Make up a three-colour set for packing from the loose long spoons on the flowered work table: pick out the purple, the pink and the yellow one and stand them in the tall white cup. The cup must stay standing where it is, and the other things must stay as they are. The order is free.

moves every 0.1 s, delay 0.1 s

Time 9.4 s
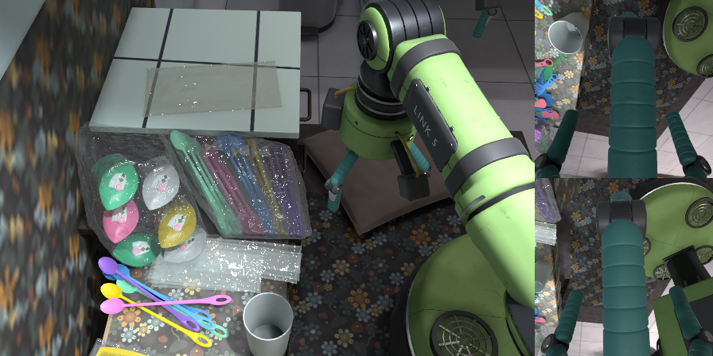C553 R570624419500600500574500567102e626598447 L532630347500600500574500567102e558587284

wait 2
L497500498501499500500
L492501496502498500500
L486502492504497499500
L480504489505496499500
L474506486507495498500
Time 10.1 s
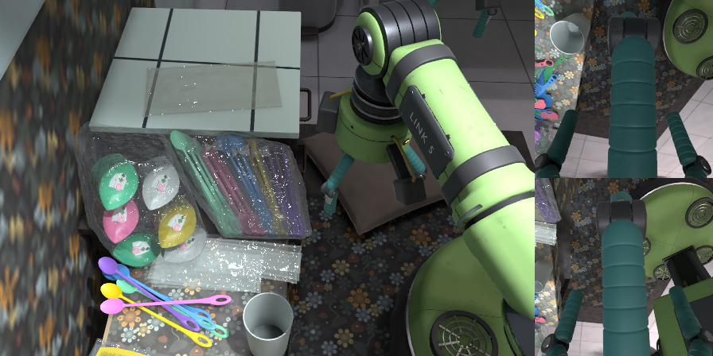C553 R570624419500600500574500567102e626598447 L530630346500600502573499569102e558589282

L469509483508494498500e494524487
L464514480509494497500e493529486
L461520477508494497500e490534487
L459527477508494496500e487539489
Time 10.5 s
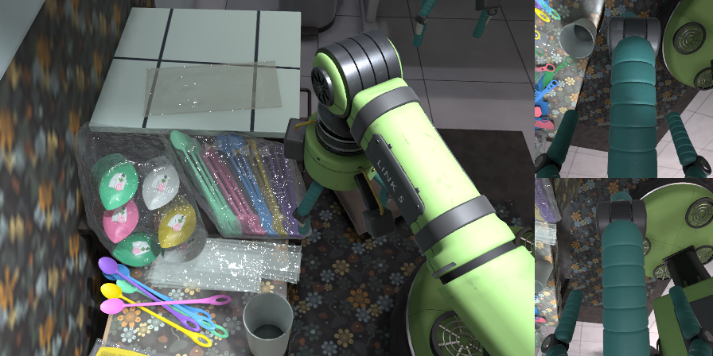C553 R570624419500600500574500567102e626598447 L521633340502599511568490573102e556597278

L459535478507494495500e484542493
L459543481505495494500e482542498
L461549485503497494500e478545504
L463554490501499494500e477544509
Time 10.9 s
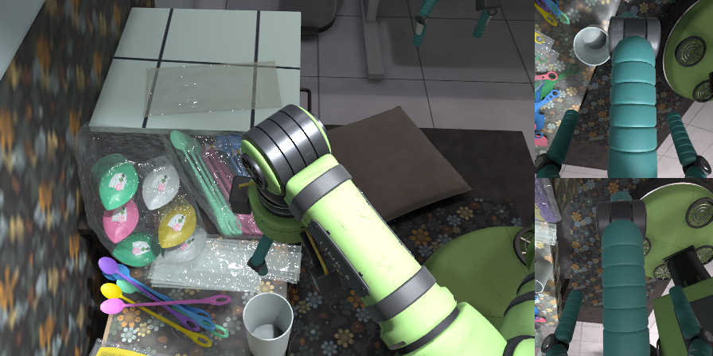C553 R570624419500600500574500567102e626598447 L507643333507598521562479576102e551611275

L466557496499501494500e474542516
L468558502497503494500e473537522
L471556508494505494500e471534530
Re500501500 L474552512491507495500e472528535
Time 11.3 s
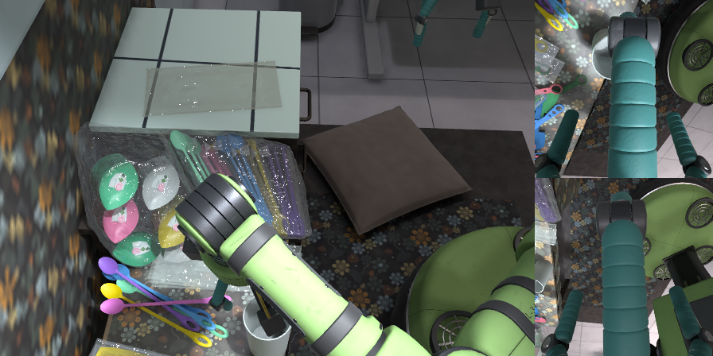C553 R570624419500600500574500567102e626598447 L495661330515596522560474575102e542625279

L476546514489509497500e473522538
L476538515487511499500e474514541
L475530516485512501500e475507543
L476520514484511503500e479501542
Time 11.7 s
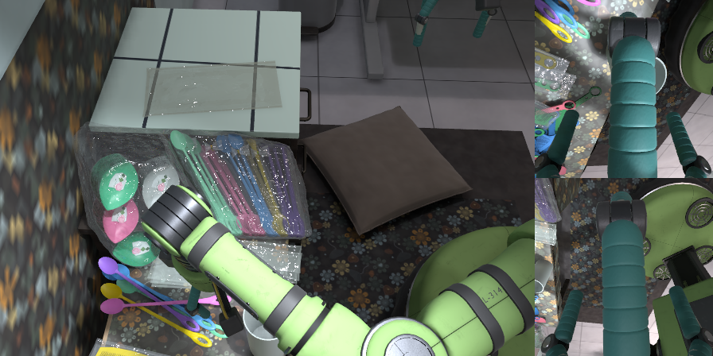C553 R570623419500600500574500567102e626598447 L487677334522597510566478572102e533633292

Re500500499 L477510511483510505500e483495540
L477501508483509506500e485492538
Re500498500 L477494505484509506500e489488535
L478488503485508507500e492488530
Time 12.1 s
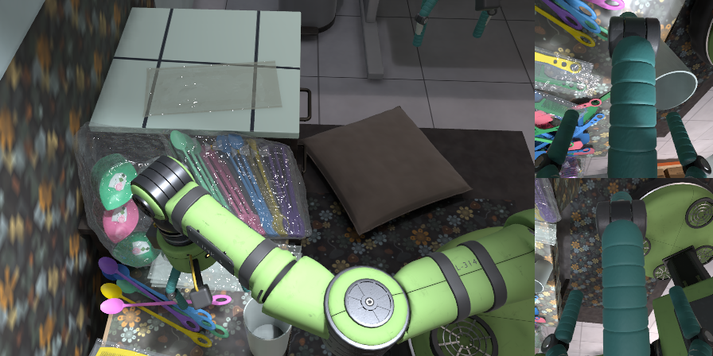C553 R570624419500600500574500567102e626598447 L479682338519598489575493566102e527633305

L480485502486506507500e494487527
L483483501488505507500e496487521
L486484500490503505500e498488518
L489486499492503504500e498489515
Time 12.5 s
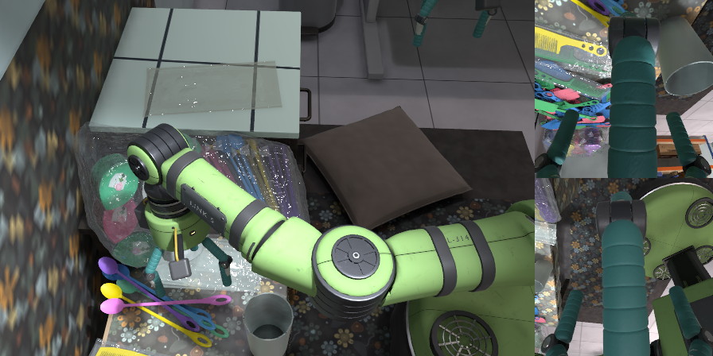C553 R570624419500600500574500567102e626598447 L472678339510596472580509560102e524628315

L493490499494502503500
L496495500
hold
hold
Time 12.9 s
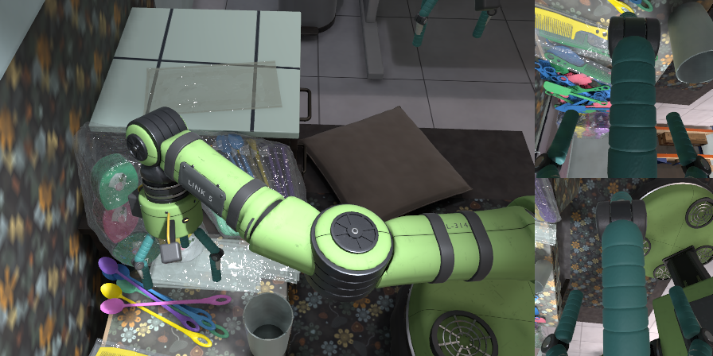C553 R570624419500600500574500567102e626598447 L469674339506593465581516556102e523626319

L500500500
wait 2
L498521504507501501460
L496542509514503501460
L494560512519504502460
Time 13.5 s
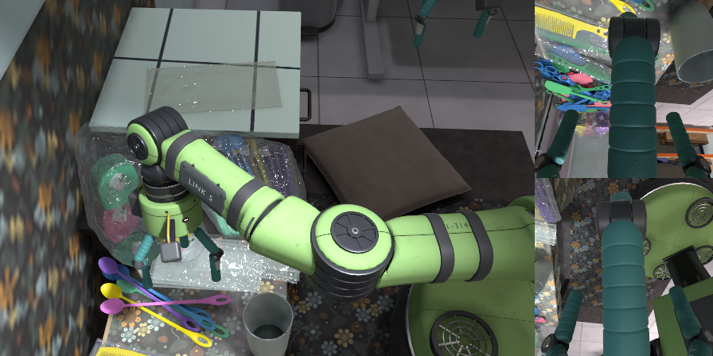C553 R570623419500600500574500567102e626598447 L469675339505594466581516556099e523626319

L493564513521504502460
L494564512521504502468
L496560510521504502500
L498543506515503502500
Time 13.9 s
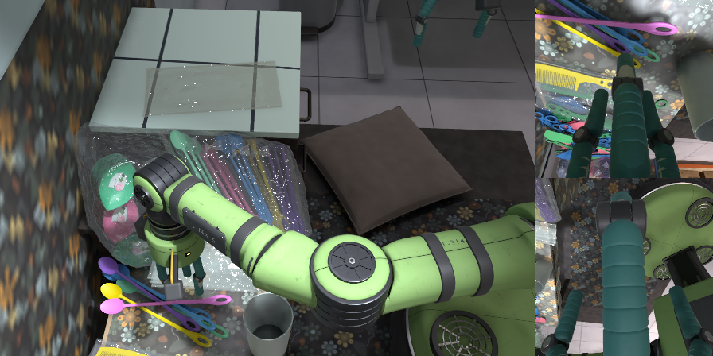C553 R570624419500600500574500567102e626598447 L467695343502599487583506555026e524634313

L499523503
hold
hold
L500500499501500500500
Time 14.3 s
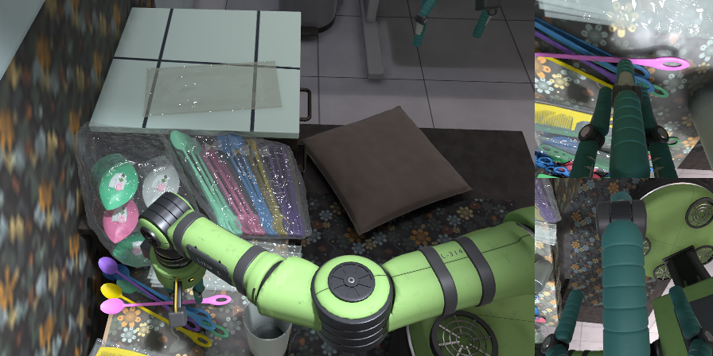C553 R570623419500600500574500567102e626598447 L467706345500600500585500553026e526637309

hold
hold
hold
L501513500
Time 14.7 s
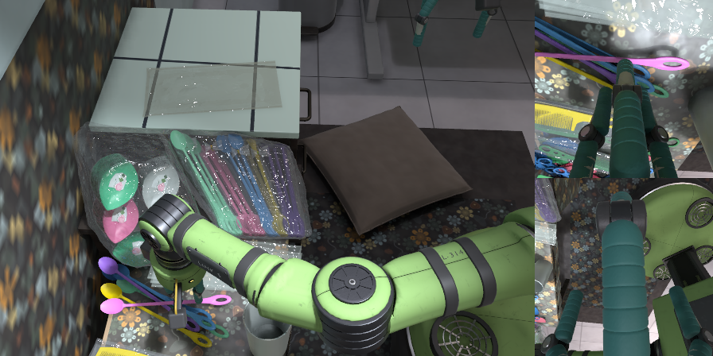C553 R570624419500600500574500567102e626598447 L467706344500600500585500553026e526637309

L502524500
L503530500
L502525500e499504505
L501516500e499502504
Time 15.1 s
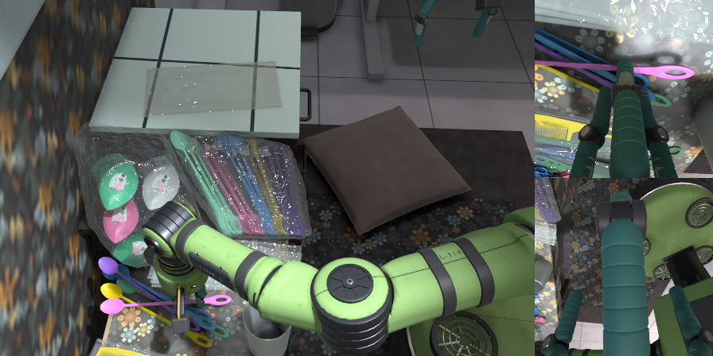C553 R570624419500600500574500567102e626598447 L467712344500600500585500553026e526640309

L500509501
hold
hold
hold
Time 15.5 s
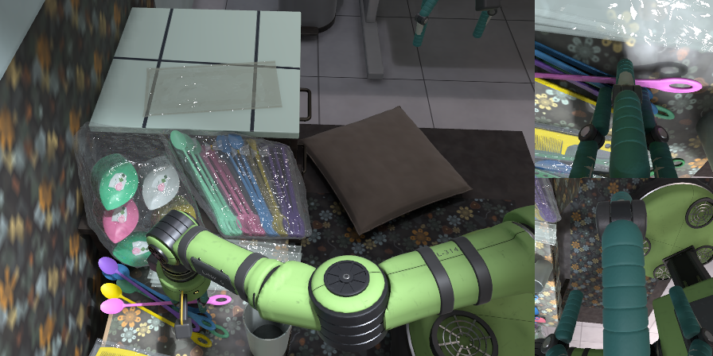C553 R570624419500600500574500567102e626598447 L467717344500600500585500553026e525640311

hold
L500500500500500500474
hold
hold
hold
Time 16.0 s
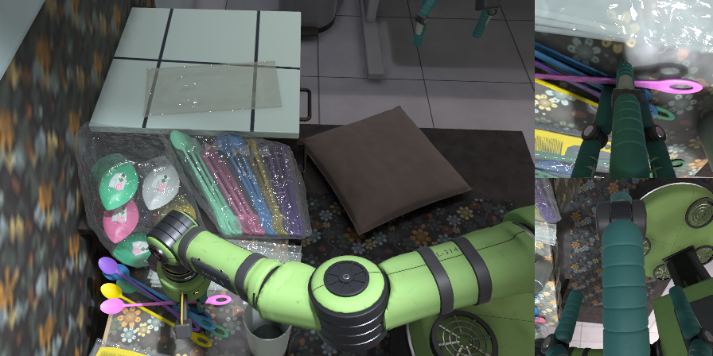C553 R570624419500600500574500567102e626598447 L467717344500600500585500553013e525640311

hold
hold
L500497500
L500492500
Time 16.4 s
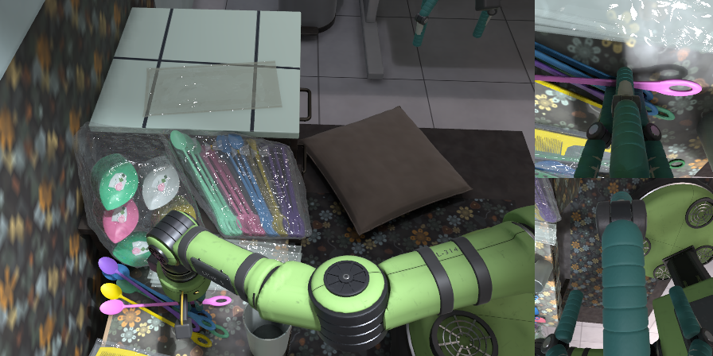C553 R570624419500600500574500567102e626598447 L467717344500600500585500553012e525640311

L500483500
L500474499
L500473500
hold
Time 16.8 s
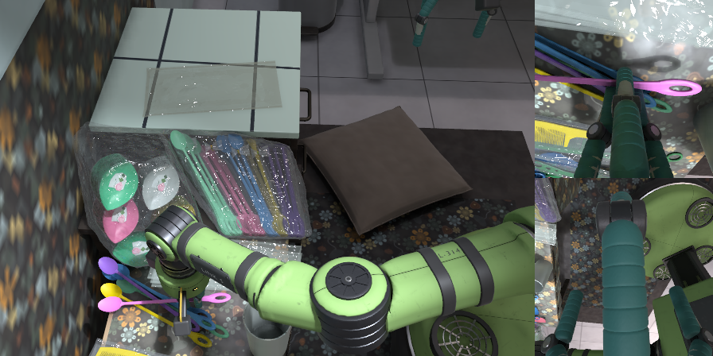C553 R570624419500600500574500567102e626598447 L467712344500600500585500553012e526639309

L500492500
hold
hold
hold
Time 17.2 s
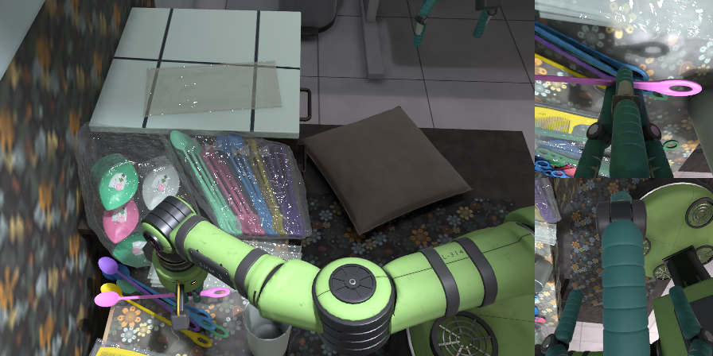C553 R570624419500600500574500567102e626598447 L467708344500600500585500553012e526637308

L507488507503494497500
L515476513506488493500
L521465518509482490500
L523463518509481489500
L523463517510481489500
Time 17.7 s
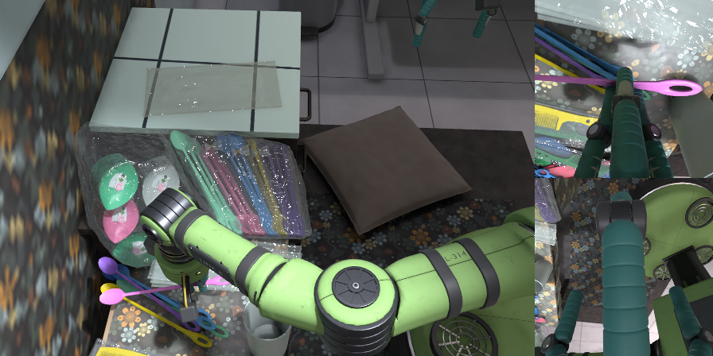C553 R570624419500600500574500567102e626598447 L471702348505600506578492562012e526636307

L523464516510481489500
L523463514510481489500
L523463512510481489500
L523464510510481489500
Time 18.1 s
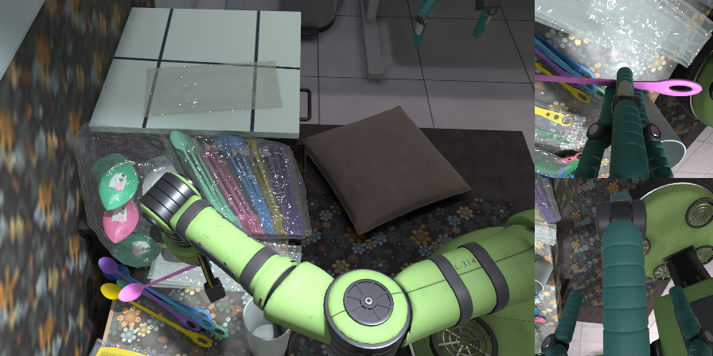C553 R570624419500600500574500567102e626598447 L478689353514597520561476576012e528633302

L523465509510481489500
L523466507510481489500
L522467505510481489500
L521468503510481489500
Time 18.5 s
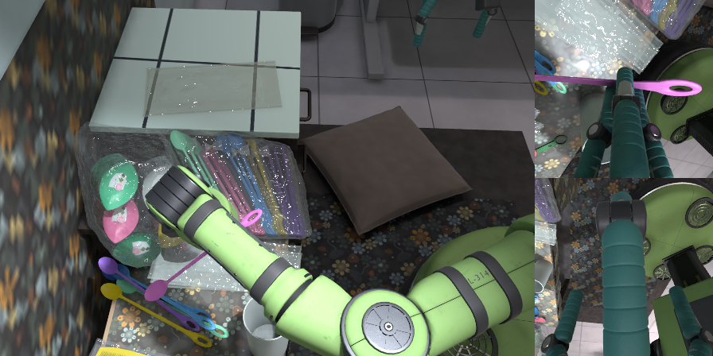C553 R570624419500600500574500567102e626598447 L486677357519592534539461583011e531631295

L520470501510481489500
L519471500510481489500
L518473498510481489500
L517474496510481489500
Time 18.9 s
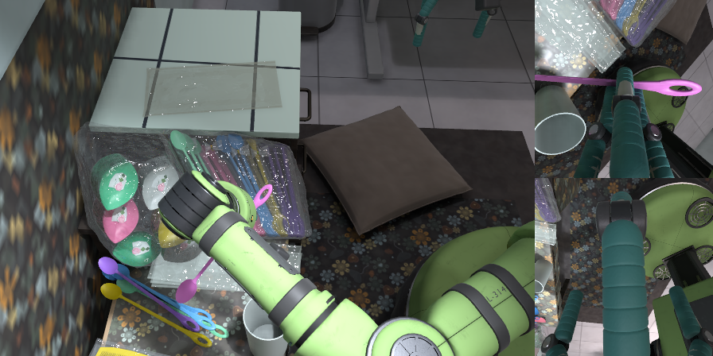C553 R570624419500600500574500567102e626598447 L493667357520585549515448584011e536631287

L516476494510481489500
L515478492510481489500e523503473
L514480490509481489500e524504473
L513483488509481490500e525505474
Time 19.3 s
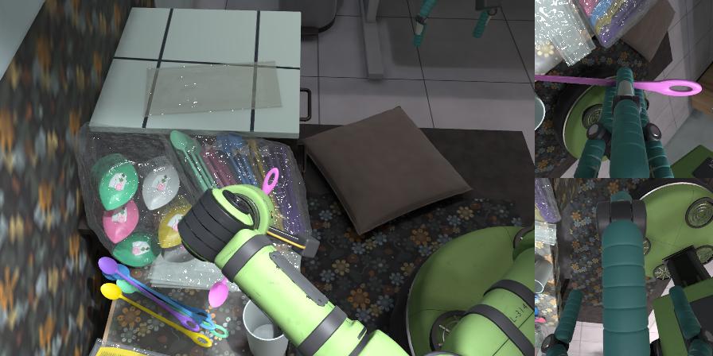C553 R570624419500600500574500567102e626598447 L498659356518576563489438578011e543630279

L511485487510481490500e528505474
L510488485510481489500e531506476
L508491484510482490500
L505494488507487493500
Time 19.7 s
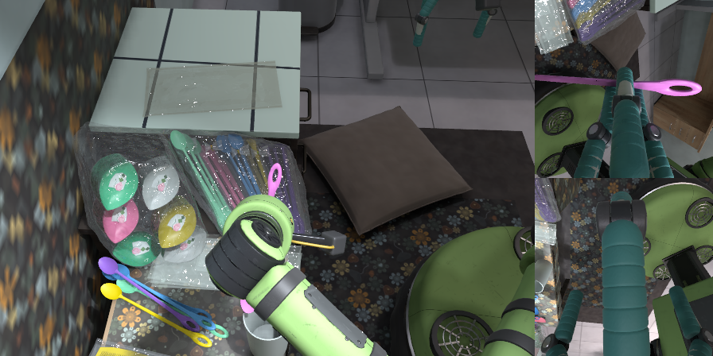C553 R570624419500600500574500567102e626598447 L502653352510566574465433565011e552632270

hold
hold
L500500500500500499500
hold
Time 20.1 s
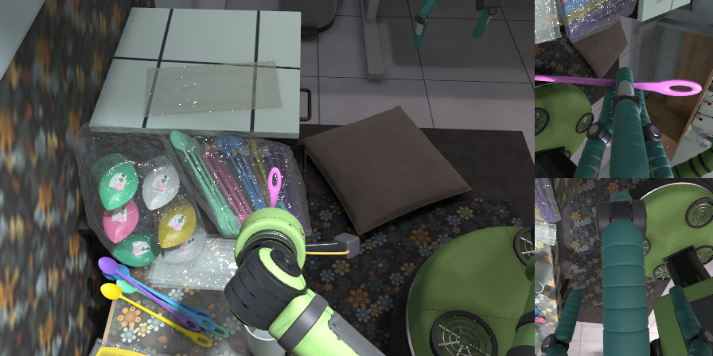C553 R570624419500600500574500567102e626598447 L504652349505561579454431556011e558633266

hold
L499516493504500500500
L498532486508500500500
L498546479512499499500
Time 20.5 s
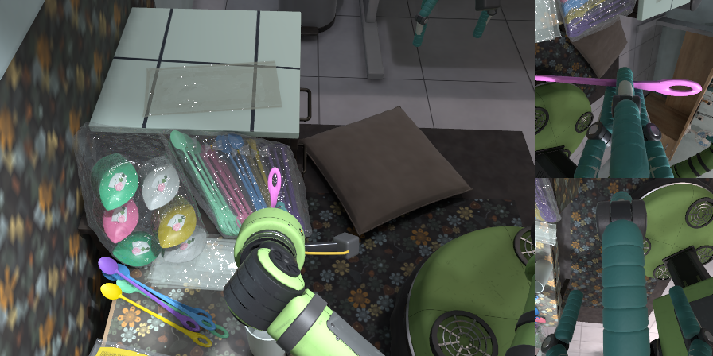C553 R570624419500600500574500567102e626598447 L504652349506561579454431556011e558633266

L498547478513499499500
L498543480512500499500e512518495
L498537483510500499500
L499530487507500499500
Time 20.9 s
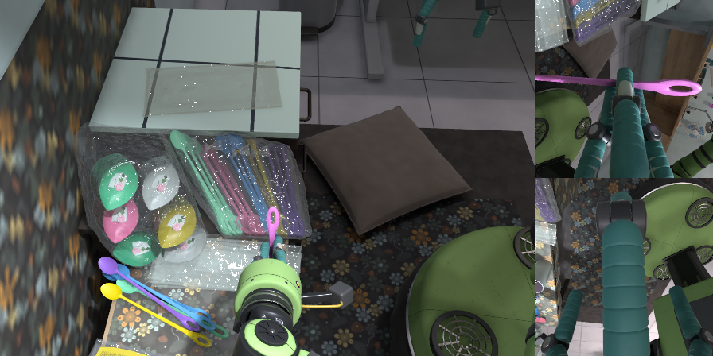C553 R570623419500600500574500567102e626598447 L503667342506549587453424545011e564637263

L500524491504500500500
L500520495502500500500
L499517497
L499513499
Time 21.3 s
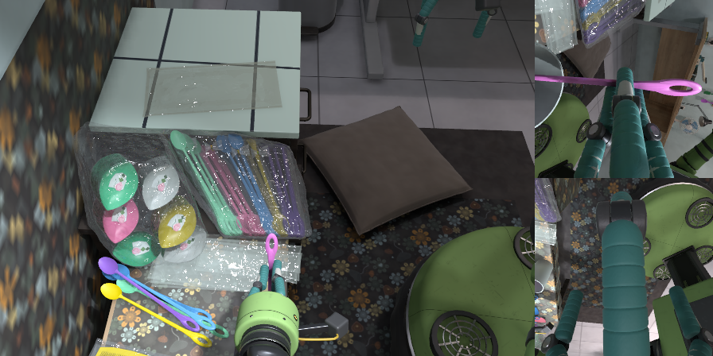C553 R570624419500600500574500567102e626598447 L503676338506543590453422540011e565641263

hold
hold
hold
L501500500500500500515
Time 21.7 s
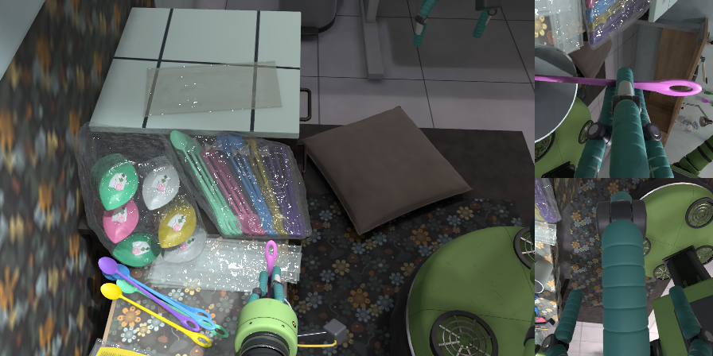C553 R570624419500600500574500567102e626598447 L503680338506542590452422540011e564642264

L500500500500500500509
hold
L500500500
L500499499499500500500
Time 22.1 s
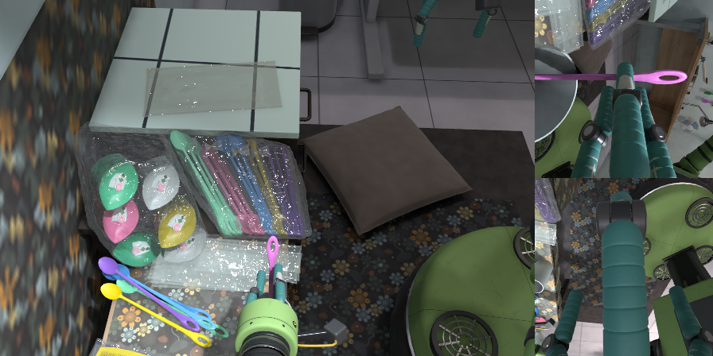C553 R570624419500600500574500567102e626598447 L503680338506542590452422540021e564642264

L496497493492499500500
L490496486484498500500
L482498483478498501500
L475504484476498501500
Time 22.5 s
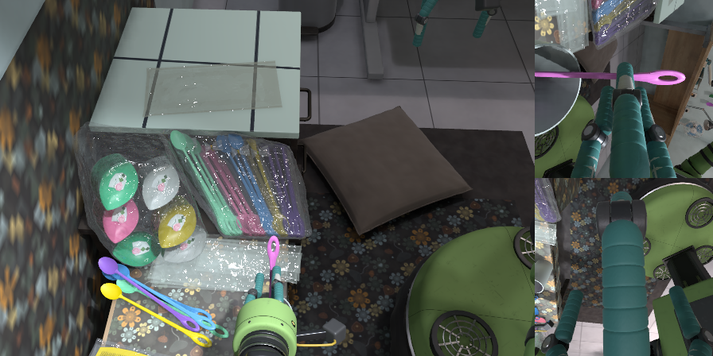C553 R570624419500600500574500567102e626598447 L502679336506549587452425545021e564640263

L468511488476498501500
L463518492476498501500
L458523496476498501500
L455528499475497501500
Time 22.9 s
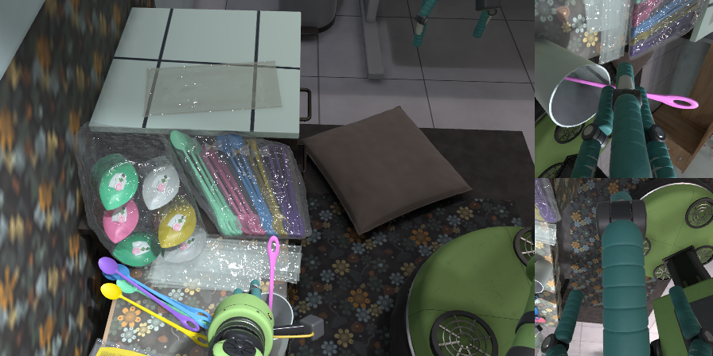C553 R570624419500600500574500567102e626598447 L492682331503571571451439563021e556634268

L454531501475497501500
L454534502475497501500
L456535503475497501500
L458535504475497501500
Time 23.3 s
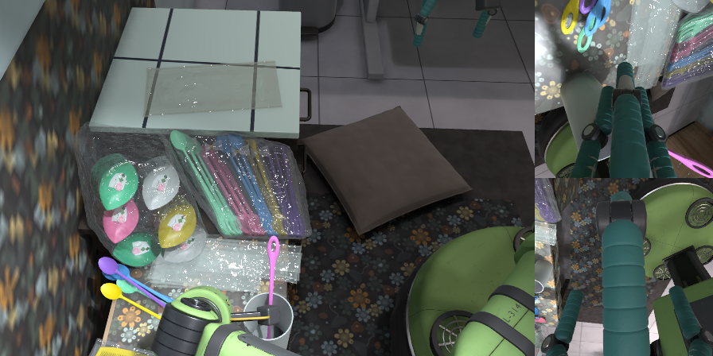C553 R570623419500600500574500567102e626598447 L478691331502588548450459576021e542632280

L463534504475497501500
L468532503475498501500
L475529502475498502500
L482525500476498502500
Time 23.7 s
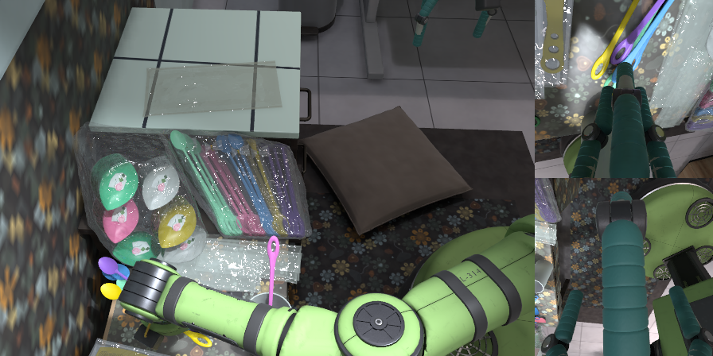C553 R570624419500600500574500567102e626598447 L465703332501597522447482583021e530635298

L489516500483498502500
hold
hold
hold
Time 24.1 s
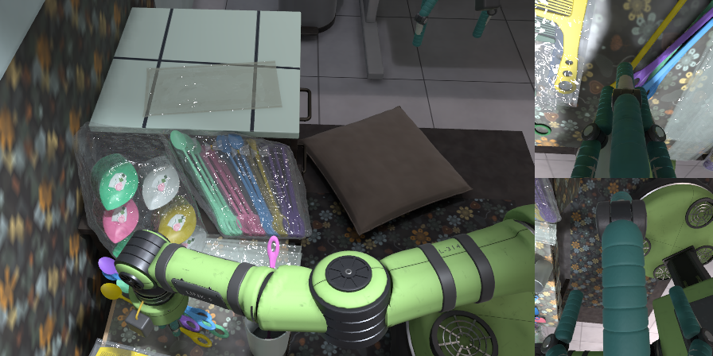C553 R570624419500600500574500567102e626598447 L460709332500600501446499584021e525637311

L500500500
hold
L500508500500500500480
L500520500
L500528501
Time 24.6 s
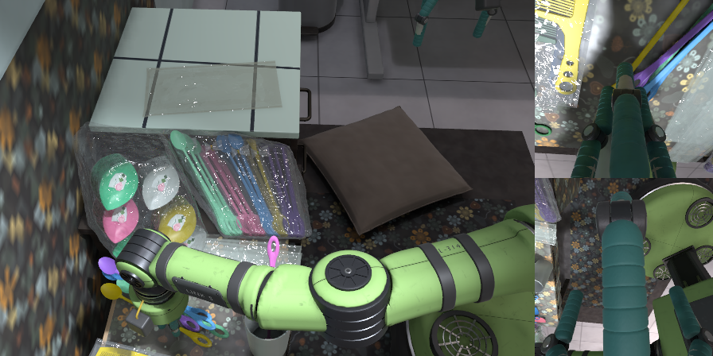C553 R570623419500600500574500567102e626598447 L460709332499600500446499584018e525637311

L500526500
L500518501
L500511500
L500507500
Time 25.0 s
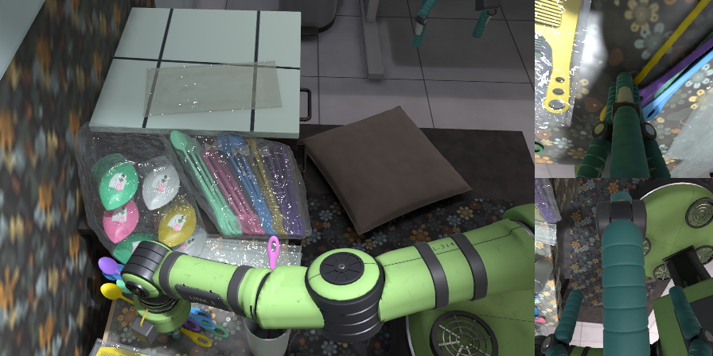C553 R570624419500600500574500567102e626598447 L460718332500600500446500584002e525641314

L500505500
L500504500
hold
L499504498499503500500
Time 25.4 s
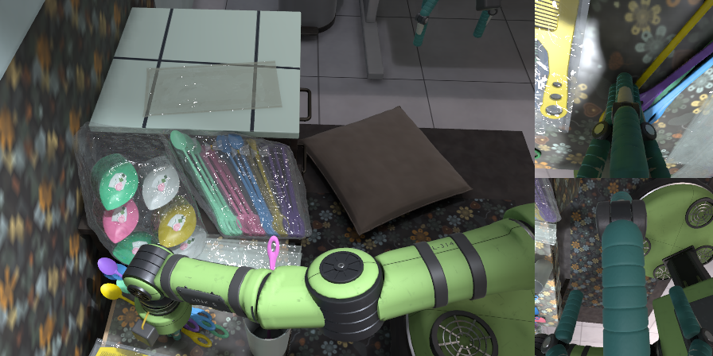C553 R570623419500600500574500567102e626598447 L460719332499600501445499584002e525642314

L496504494499506500500
L493504490499510500500
L491504486500512500500
L492504488499511500500
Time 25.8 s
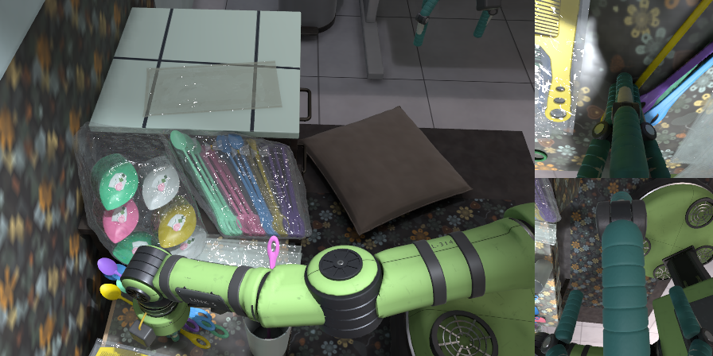C553 R570623419500600500574500567102e626598447 L459719331500600501450499587002e525643316

L495504491
hold
L499504497
hold
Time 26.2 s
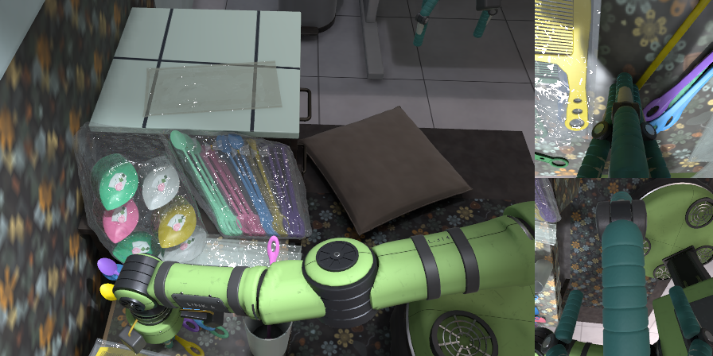C553 R570623419500600500574500567102e626598447 L457719328500600501459499591002e524644319

hold
L500499498499500500524
L500494498
L504488499
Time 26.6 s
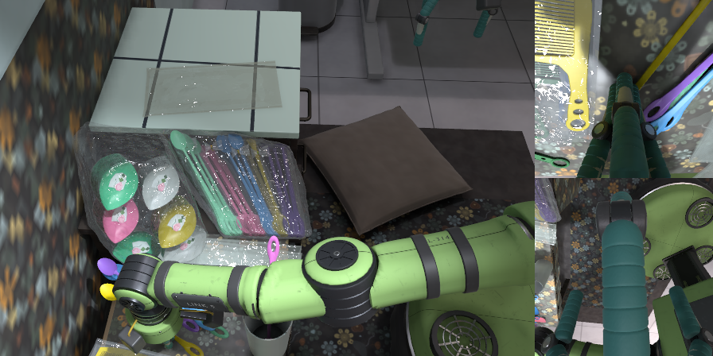C553 R570623419500600500574500567102e626598447 L457719328499600500459499591004e524644319

L508484501500500500500
L508486500e502484478
L505492500
hold
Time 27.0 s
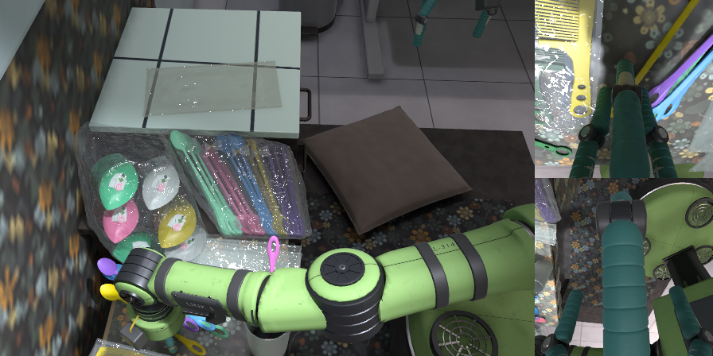C553 R570623419500600500574500567102e626598447 L459715328499600500459500591026e525640312

hold
hold
L495504509500496503500
L490509516501492505500
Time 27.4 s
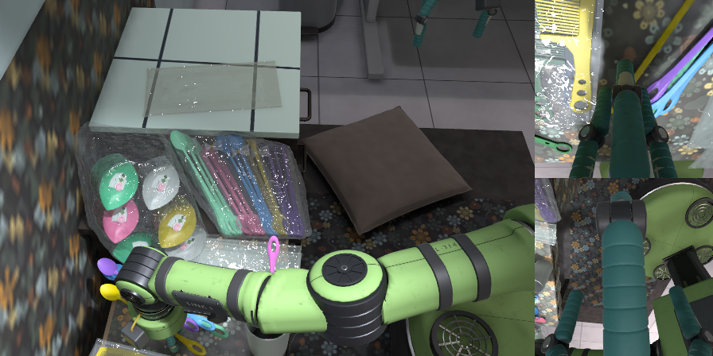C553 R570623419500600500574500567102e626598447 L459714328499600500459500591026e525639312

L490513516501493505500
L494514509
L498512503
L500508500500499501500
